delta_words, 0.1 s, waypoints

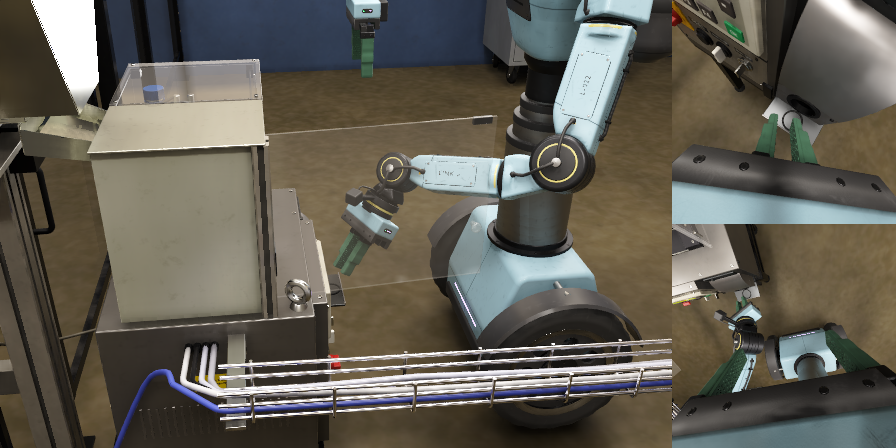R 48 381 1321, 0 100 0, -12 0 99, 110. L 13 732 1151, -50 82 -28, -49 0 87, 18. Camera 878, 0 49 87, 100 0 0

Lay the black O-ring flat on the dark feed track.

R right 0 L left 4 down 14 near 4 tipaway 0
